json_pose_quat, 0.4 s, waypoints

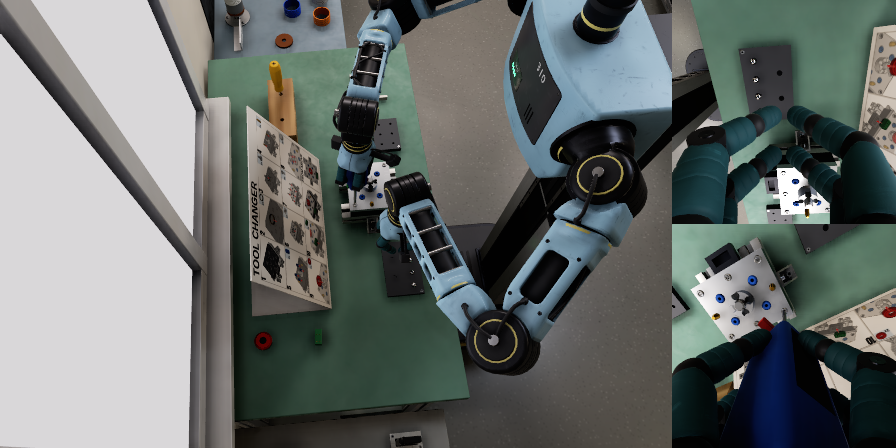R 417 -2 1073, 1 -1 -100, 44 90 -1, 18, tips 20 -16 129, 19 18 130, -19 17 130, -19 -17 130. L 341 147 1033, 0 0 -100, 100 -7 0, 3, tips 19 10 131, 19 -10 131, -19 -9 131, -19 10 131. Base. Camera 482 577 2106, -1 -41 -91, -100 8 -2
{"right": {"position": [0.417, -0.002, 1.073], "rotation": [0.007, 0.225, 0.974, -0.005], "gripper": 0.018, "thumb": [0.020, -0.016, 0.129], "index": [0.019, 0.018, 0.130], "middle": [-0.019, 0.017, 0.130], "ring": [-0.019, -0.017, 0.130]}, "left": {"position": [0.341, 0.147, 1.033], "rotation": [0.001, -0.730, -0.683, -0.002], "gripper": 0.003, "thumb": [0.019, 0.010, 0.131], "index": [0.019, -0.010, 0.131], "middle": [-0.019, -0.009, 0.131], "ring": [-0.019, 0.010, 0.131]}, "base": [0.000, 0.000, 0.000]}

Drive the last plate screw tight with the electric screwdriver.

{"right": {"position": [0.417, -0.002, 1.071], "gripper": 0.003, "thumb": [0.018, 0.009, 0.116], "index": [0.019, -0.021, 0.105], "middle": [-0.019, -0.021, 0.105], "ring": [-0.017, 0.022, 0.104]}, "left": {"thumb": [0.019, 0.010, 0.130], "index": [0.019, -0.009, 0.131]}}
